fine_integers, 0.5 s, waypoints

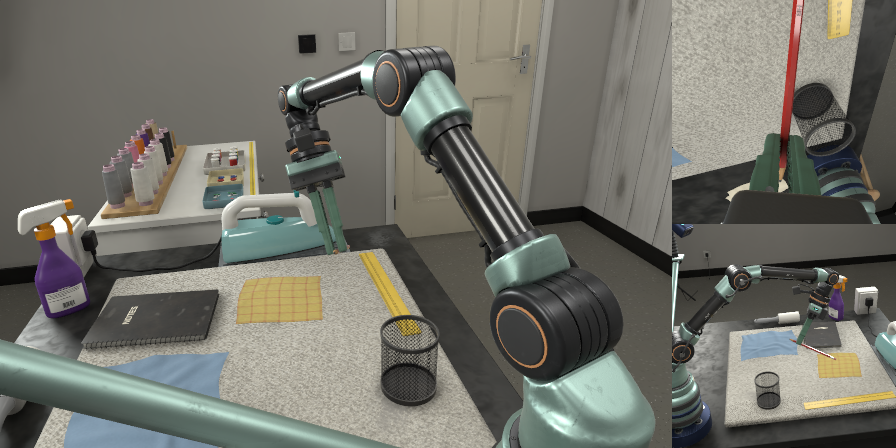R 401 133 965, -45 -15 -88, -18 -95 26, 6. Camera -256 231 1293, 90 -14 -40, -17 -99 -4
40099,13341,96459,28339,-3470,-6567,632

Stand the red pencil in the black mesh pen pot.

25315,6394,101872,25839,525,-13704,27
